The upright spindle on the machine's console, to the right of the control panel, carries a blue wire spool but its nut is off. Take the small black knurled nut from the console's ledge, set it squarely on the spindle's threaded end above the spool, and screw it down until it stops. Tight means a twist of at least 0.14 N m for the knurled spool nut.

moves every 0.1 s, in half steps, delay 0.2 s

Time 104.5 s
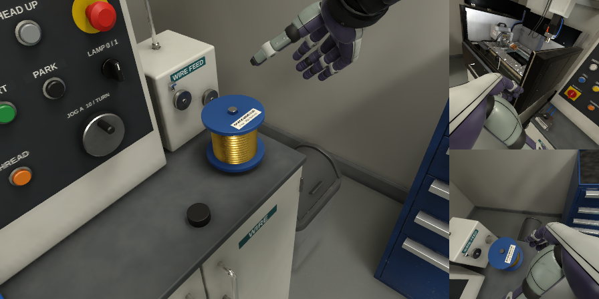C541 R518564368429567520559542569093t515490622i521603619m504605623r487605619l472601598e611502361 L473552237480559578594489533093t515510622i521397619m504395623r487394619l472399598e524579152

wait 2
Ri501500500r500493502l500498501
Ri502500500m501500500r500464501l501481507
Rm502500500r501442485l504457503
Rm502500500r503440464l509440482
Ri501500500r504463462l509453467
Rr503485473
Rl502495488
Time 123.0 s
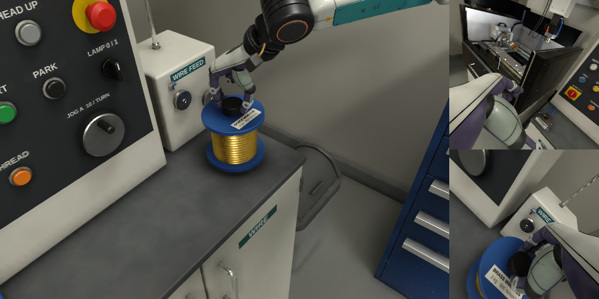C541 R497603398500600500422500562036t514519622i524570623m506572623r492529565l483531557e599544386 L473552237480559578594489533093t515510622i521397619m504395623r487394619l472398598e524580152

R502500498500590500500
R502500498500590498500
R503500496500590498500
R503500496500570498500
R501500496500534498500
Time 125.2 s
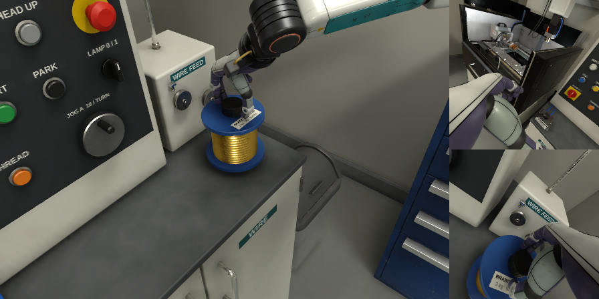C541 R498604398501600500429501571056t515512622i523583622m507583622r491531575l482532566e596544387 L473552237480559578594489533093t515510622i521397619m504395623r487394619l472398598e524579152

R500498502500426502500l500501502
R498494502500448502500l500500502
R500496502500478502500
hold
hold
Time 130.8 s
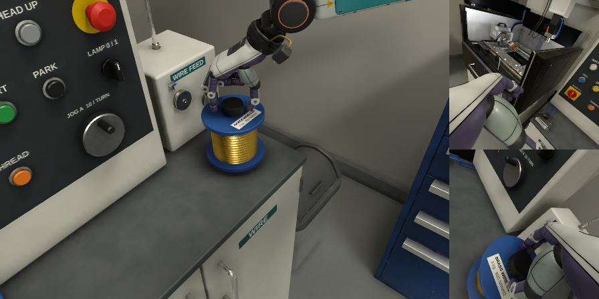C541 R498604398499600500401499516055t514512622i524583623m506583623r491531579l482532570e602541385 L473552237480559578594489533093t515510622i521397619m504395623r487394619l472398598e524579152

Rt500508500i500491500m500490500
Rt500510500i500490500m500490500
Rt500508500i500492500m500494500
Rt500495500i500499500m500498500
Rt501503498i499496499m500495498r500500498l501500499
Rt501512497i499492499m500491497r501499496l501499496
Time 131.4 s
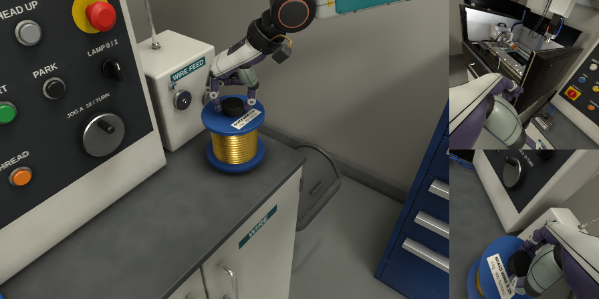C541 R498603398499600500401499516040t515519623i524573623m506573624r491531579l482532570e602541385 L473552237480559578594489533093t515510622i521397619m504395623r487394619l472398598e524579152

Rt502518495i498489498m499488496l502499496
Rr500499496l502499496
Rt502519495i498486498m499485496r500499496l502500496
Rr500499496l501499496
Rt501519495r500499496l501499496
Rr500499496l500499496
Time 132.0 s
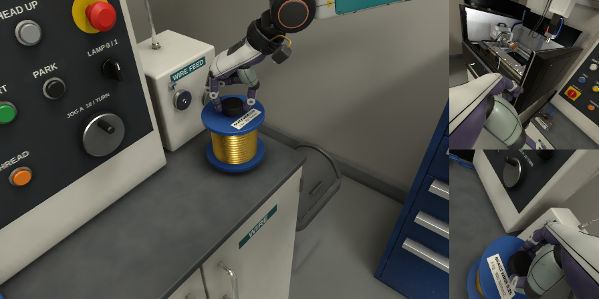C541 R498603398499600500401499516036t515520621i524572623m505571623r492529573l484531564e602541385 L473552237480559578594489533093t515510622i521397619m504395623r487394619l472399598e524579152

Rr500499496
R504500501500512498500r500499496
R504500501498540498500r500500496l500501498
R504502499498564498500e492498501
R504500499500578498500
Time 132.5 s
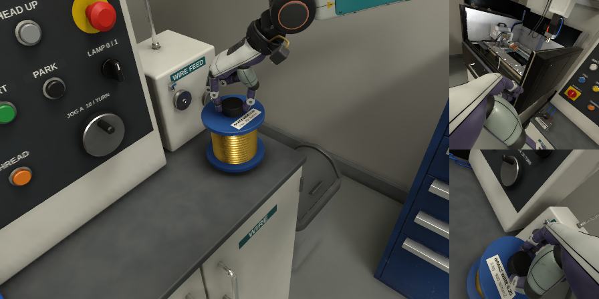C541 R497603398500600500403500523036t515520622i524571623m505571623r492528568l483530559e602541385 L473552237480559578594489533093t515510622i521397619m504395623r487394619l472398598e524579152

R504500501500586500500r500500497
R504500499502590500500e453528512
R504500499502592500500
R502500498500592500500
R502500498500590498500
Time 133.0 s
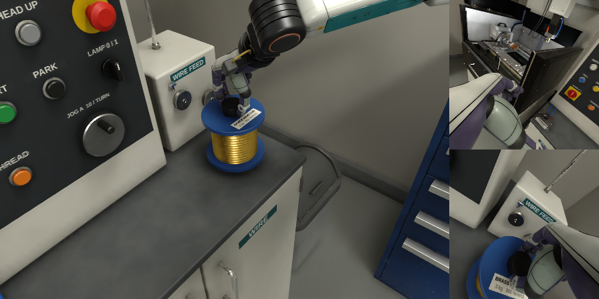C541 R498603399500600500445500584036t515520622i524572623m505571624r492528565l483531557e595543386 L473552237480559578594489533093t515510622i521397619m504395623r487394619l472398598e524579152

R502500498500590498500
R503500496500586500500
R503500496500556498500
R503500496500522498500
Rt500520495m501487496r500501498
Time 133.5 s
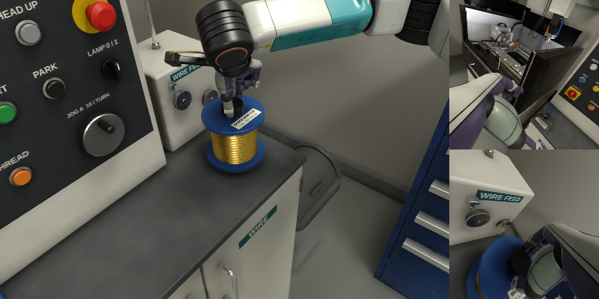C541 R498604399499600500522500598036t515520622i524571623m505571623r492528565l483531557e576556388 L473552238480559578594489533093t515510622i521397619m504395623r487394619l472398598e524579152

hold
Rt499516496i499489498m500490497
Rt500506499i500496500m499496499r499500500
Rt500499500i499500500m499500500r500499501
R500500498498498500500i499501500m500501500
R500500498
R500500498500496500500t500499500i500501500m500501500
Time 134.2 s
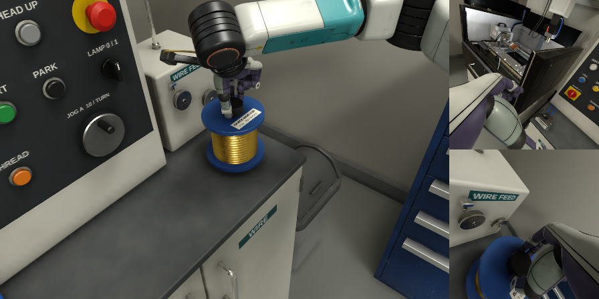C541 R498603399500600501526499597039t516518622i524573624m506572624r492528565l483531557e573558388 L473552237480559578594489533093t515510622i521397619m504395623r487394619l472398598e524579152

R500500498500490500500t500497500i500502500m500502500r500500499
R502500498500456500500t499494500i500507499m500507499r500501502l500500502
R502498500500416500500t499492500i500511499m500512499r499501506l500499505
R502498500500396500500t499495500i500507499m500509499l499501507e598434496
R502498498498390500500t500499500i500502500m500503500r499502508l500500505
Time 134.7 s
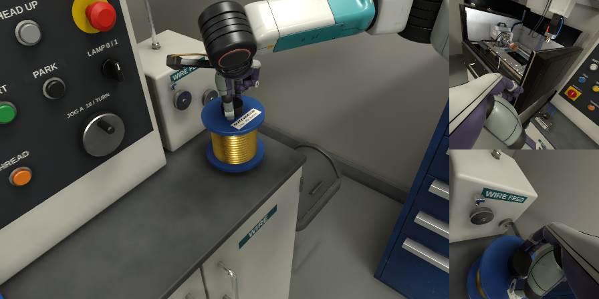C541 R498604398500600500502500600049t516514622i524578623m506578623r492528567l483531558e577555388 L472552237480559578594489533093t515510622i521397619m504395623r487394619l472398598e524579152

R500498498498392500500t500502500l500502508e584452486
R500498500498398502500r500502505
R502498500498408502500m501499500l500501502
R502498502500420502500l500501502
R500496502499428504500l500500502
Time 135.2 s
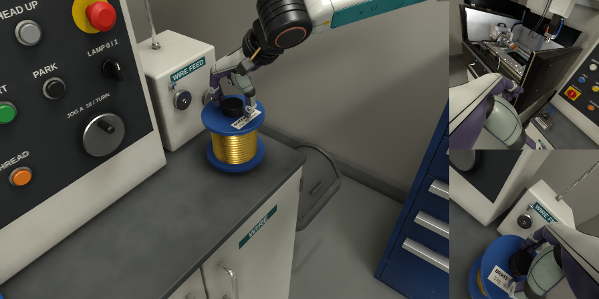C541 R498604398501600500418501558056t515512622i524583623m506583623r491531577l482532568e598541386 L473551237480559578594489533093t515510622i521397619m504395623r487394619l472398598e524579152

R498496502499448504500l500500503
R500496502500476502500
R500500500
hold
hold
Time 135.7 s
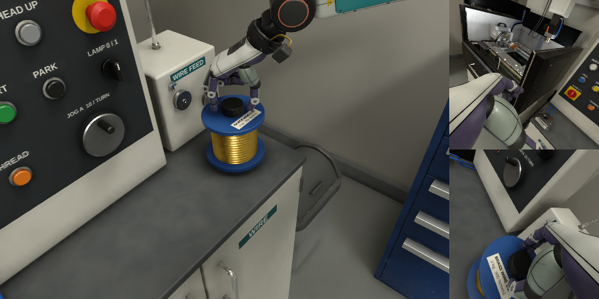C541 R498603398500600500401500516055t515513622i524583623m507583623r492531578l482532570e602540385 L473552237480559578594489533093t515510622i521397619m504395623r487394619l472398598e524579152

hold
Rt500501500i500498500m500498500
Rt500505500i500494500m500494500
Rt500508500i500491500m500491500
Rt500510500i500490500m500489500
Ri500489500
Rt500495500i500499500m500499500
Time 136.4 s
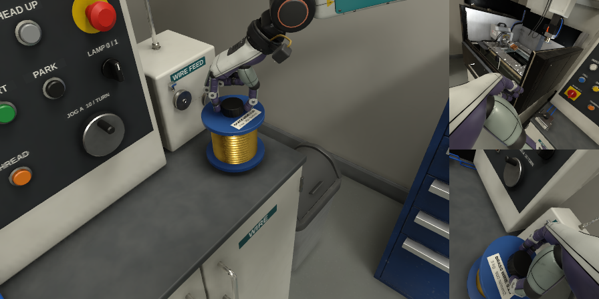C541 R498604398500600500401500516042t515518622i524576623m507575623r492531578l482532570e602540385 L473552237480559578594489533093t515510622i521397619m504395623r487394619l472398598e524579152

Rt500504498i499497499m499496498r500499498l500500499
Rt501513497i499493499m499492497r500499496l501499497
Rt502518495i499489498m499489496l502499496
Rr500499496l502500496
Rt501519495i498486497m500486496r500499496l502500496
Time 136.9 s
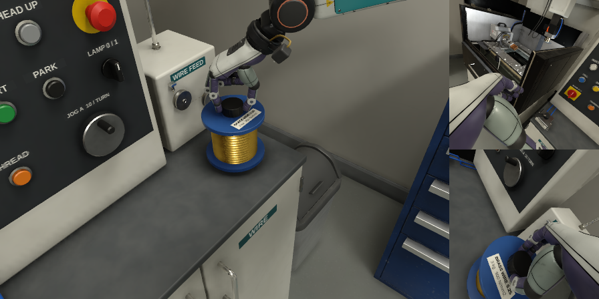C541 R498604398500600500401500516038t515520621i524573623m506573623r492531576l482531568e602541385 L473552237480559578594489533093t515510622i521397619m504395623r487394619l472398598e524579152

Rr500499496l501499496
Ri498487498r500499496l501499496
R502498500500506500500r500499496l500499496
R504498501500532500500r500499496
R504500499500556498500r500499496l500500498e496484497
R504500499500572498500r500499496e487500502
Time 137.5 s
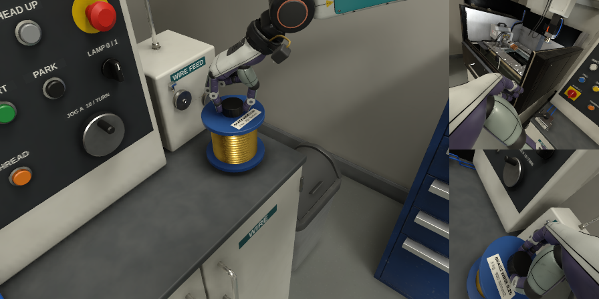C541 R498604398500600500402500517037t515520621i524571623m506572623r492529570l484530561e601540385 L473552237480559578594489533093t515510622i521397619m504395623r487394619l472398598e524579152

R504500501500582500500
R504500501500588500500r500500497l500501499
R504500499502592500500
R504500499502592500500
R502500498500590500500
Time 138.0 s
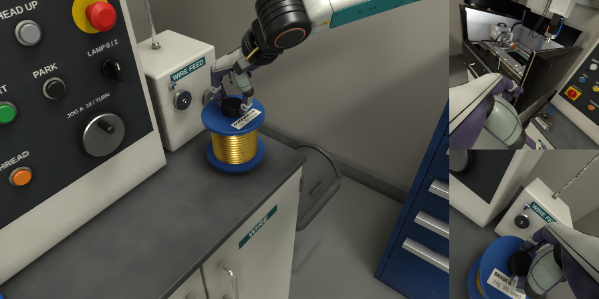C541 R498604398500600499433501574037t515520621i524572623m506572623r492528566l483530558e596541386 L473552237480559578594489533093t515510622i521397619m504395623r487394619l472398598e524580152

R502500498500590498500t502519495r500501498
R502500498500590498500
R502500498500570498500
R503498496500534500500
R503498496500510500500
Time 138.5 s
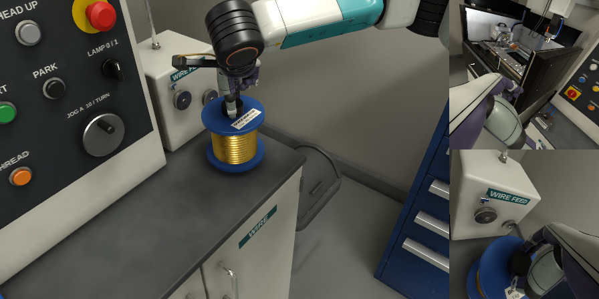C541 R498604399500600500511500599037t515520621i524572623m506572623r492529564l483531557e577554388 L473552237480559578594489533093t515510622i521397619m504395623r487394619l472398598e524579152

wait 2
Rt500510498i499493499m500494498
R500500498t499500500i500499500m501500500r500499500
Rt500499500i500501500m500501500r500499500
R500500498500498500500r500500499
R500500498500496500500t500499500i500501500m500501500r500501500
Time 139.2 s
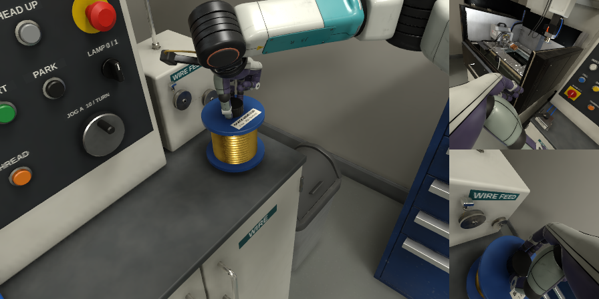C541 R498604399500600500526500597039t516519622i524573623m507573623r492528565l483531557e573558388 L473552237480559578594489533093t515510622i521397619m504395623r487394619l472398598e524580152

R500500500500488500500m500501500
R500498500500452500500t500495500i500505500m500505500
R500498500500412500500t499492500i499511499m500510499r499500503l500500502e581438502
R504498499500394500500t499495500i499509499l500500509
R504498499498392502500i500504500m500504500r499501509l500500506
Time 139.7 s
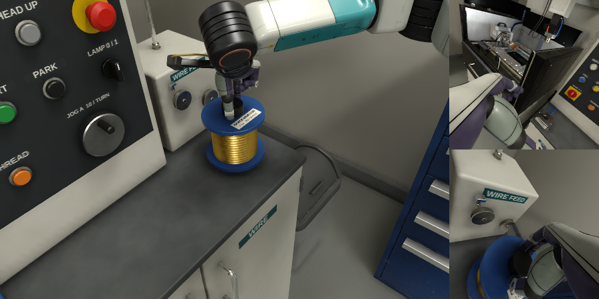C541 R498604399501600500501500600047t516515622i524577623m506577623r493529565l483531557e577555388 L472552238480559578594489533093t515510622i521397619m504395623r487394619l472398598e524580152

R502498500498398502500t500501500i500499500l500501509e576450484
R500498500500404502500r500502506
R500498500500412502500i500499500r500501503l500501505
R502498502500422502500r500501502
R500496502500430502500l500501502
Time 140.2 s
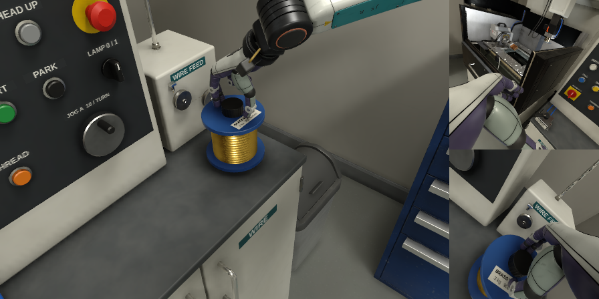C541 R498604398501600500419501559055t515513622i523583623m506583623r492531576l482531568e598540385 L473552237480559578594489533093t515510622i521397619m504395623r487394619l472398598e524579152

R500496502500446502500l500501502
R500498502500472502500
hold
hold
Ri500498500m500498500
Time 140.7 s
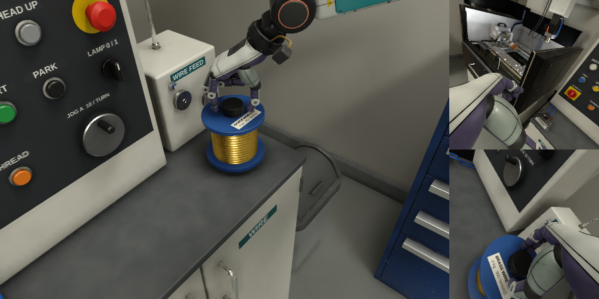C541 R498604398500600500401500516055t515513622i524583623m506583623r492531578l482532570e601539384 L473552237480559578594489533093t515510622i521397619m504395623r487394619l472398598e524580152

R500498500t500504500i500494500m500495500
Rt500507500i500491500m500492500
Rt500510500i500490500m500490500
Rt500508500i500489500m500489500
Rt500501500i500501500m500497500
Rt500503499i499497499m500496498r500500499l501500500
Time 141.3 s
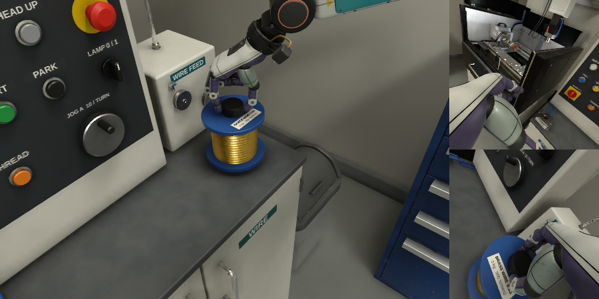C541 R498604398500600500401500516039t515520622i524574623m506574623r492531578l482532570e601539385 L473552237480559578594489533093t515510622i521397619m504395623r487394619l472398598e524579152

Rt501515496i499491498m499491496r500499496l501499497
Rt502523493i499486497m499486495l501499496
Rr500499496l502499496
Rt502525492i498484497m500484495r500499496l502500496
Rr500499496l502500496
Rr500499496l501499496
R502498500500502500500r500499496l500499496
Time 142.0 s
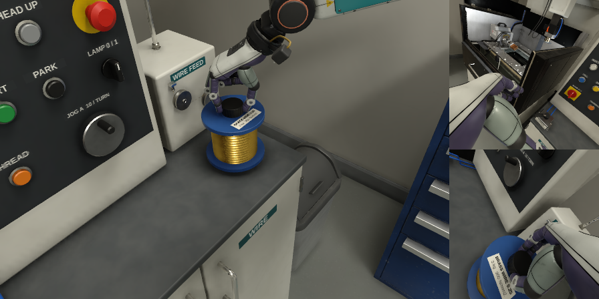C541 R498604398500600500401500516036t516521621i524572623m506573623r492530574l483531565e601539385 L473552237480559578594489533093t515510622i521397619m504395623r487394619l472398598e524579152

R502500500500526500500r500499496
R504500499500552498500r500499496l500500498e496486497
R504500499500568498500r500499496l500501498e491502503
R502500500500578500500
R502500500500584500500r500500497l500501499
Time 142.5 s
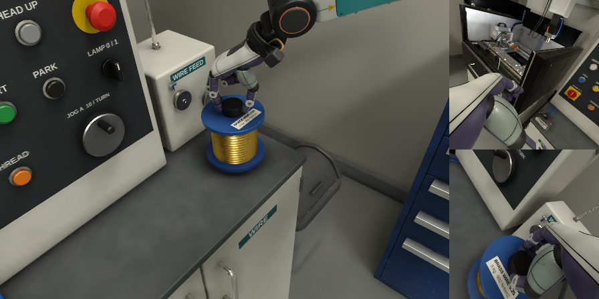C541 R498604398500600500406500535036t516521621i524572623m507573623r492528568l483530559e601537384 L473552237480559578594489533093t515510622i521397619m504395623r487394619l472398598e524579152

R502500500500588500500
R502500500502590500500e441546514
R504500499502590500500r500501498
R504500499500588500500
R504500501498590498500
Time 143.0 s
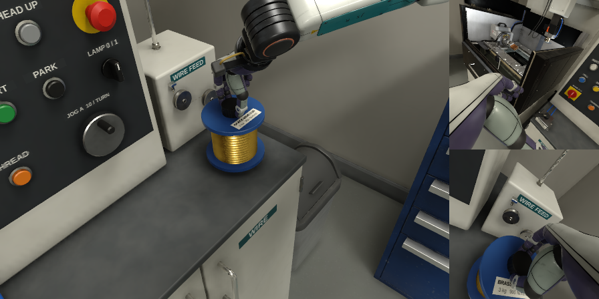C541 R498604398500600500458500591036t515521622i524571623m507573623r492528565l483531557e591544387 L473552237480559578594489533093t515510622i521397619m504395623r487394619l472398598e524580152

R504500499498580498500t507525492m499483495
R506500499500546498500t511524492r499500498
R509498497t516524492m498482494
Rt519524492
R509498497t520525492
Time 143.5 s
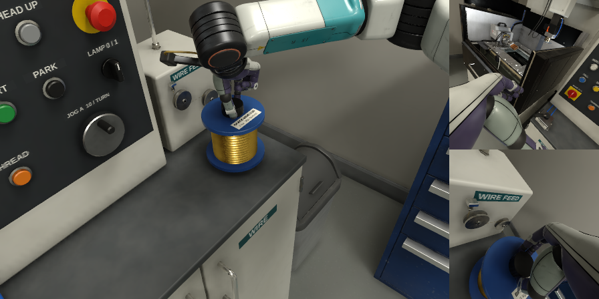C541 R497604399499600500524500597034t504522620i526569623m508573623r492529564l483531557e573558388 L472552238480559578594489533093t515510622i521397619m504395623r487394619l472398598e524580152

R509498497498504498500t513517496i497491498m499488496r500500499 L502498498
Rt502504500i499498500m500498500r500500499 L502498498
R502498498t497500499i500499500m501502500r500501500l501500500
Ri500499500r499500500l501500500
Rt498500500i500499500m500502500r500500499l500500501
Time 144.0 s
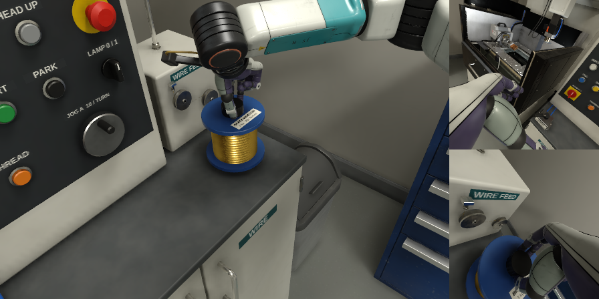C541 R498604399500600500525500597035t508521621i526571623m507572623r492529564l483531556e573558388 L473552238480559578594489533093t515510622i521397619m504395623r487394619l472398598e524580153

R500494498500502500500t499499500i500500499m500502500r500500499l500500501 L502498498
R500486498t500497500i500502500m500504500l500500501
R501470496504496503500t504494501i499507500m500506500r500500503l500500502
R502454490507492505500t507492501i498512500m499508500r500501506l501499506
R501444480515484509500t507490501i497513500m499509500l500501510
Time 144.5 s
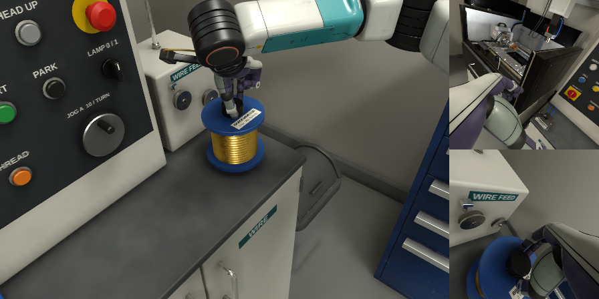C541 R498603398500600500527500596040t505519621i527573623m507576623r492529564l482531557e573558388 L473552237480559578594489533093t515510622i521397619m504395623r487394619l472398598e524579153

R501444470520478512500t505490501i498510500m499510500r500500506l500500506
R503448456522474512500t503489501i499509499m500511500r499500505 L502498500
R503456448522474512500t502492500i500507499r499500504l500501502
R500468443520476512500r500501503l500501502 L498500500
R500474441520476512500r500502503l500501505 L500500500
